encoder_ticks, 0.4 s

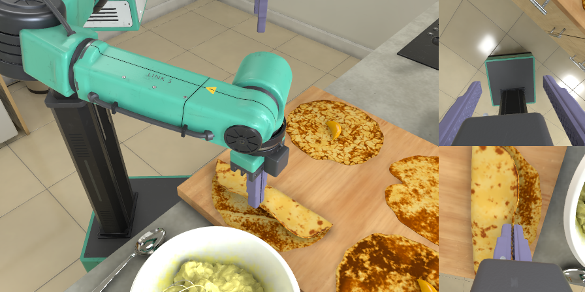R joints 45 102 -57 83 -77 78 -158, 350 -492 83, 3 4 -100, -63 -78 -5, 2. L joints 114 17 -98 109 112 -82 88, 389 -38 169, 0 0 -100, 0 -100 0, 80. Torso joints 807. Camera 292 -871 583, 0 71 -71, 100 -1 -1
2555,3204,1398,2997,1167,2934,248,2,3351,2243,929,3287,3323,1115,3054,80,807

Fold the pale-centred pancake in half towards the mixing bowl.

2537,3231,1304,2965,1247,2838,160,0,3350,2243,929,3287,3322,1115,3054,80,807
